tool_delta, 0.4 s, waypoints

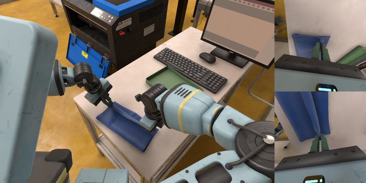R 58 617 329, 1 100 -2, 60 1 80, 8. L -134 616 466, 34 94 5, 59 -26 77, 7. Camera 663, 0 75 66, 100 1 0

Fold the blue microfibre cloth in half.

R500501501499500500499 L500501502499500500501
